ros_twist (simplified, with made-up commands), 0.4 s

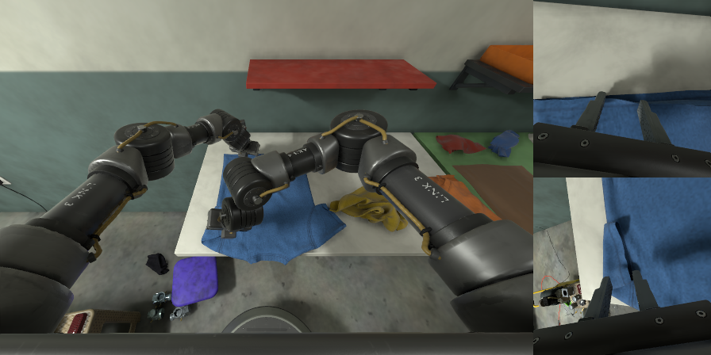R 402 136 855, 28 40 -87, 13 -92 -38, 32. L 773 73 823, 55 -14 -83, -24 -97 0, 49. Base. Head 0 49. Camera 128 0 1392, 66 0 -75, 0 -100 0

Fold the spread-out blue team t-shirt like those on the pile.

right_twist: {linear: {x: 0.003, y: 0.013, z: -0.014}, angular: {x: -0.14, y: -0.03, z: 0.05}}
right_gripper: {position: 0.027}
left_twist: {linear: {x: 0.018, y: 0.086, z: -0.002}, angular: {x: 0.02, y: 0.05, z: 0.15}}
left_gripper: {position: 0.034}
cmd_vel: {linear: {x: 0.000, y: 0.000}, angular: {z: 0.000}}
head: {pan: 0.00, tilt: 0.00}
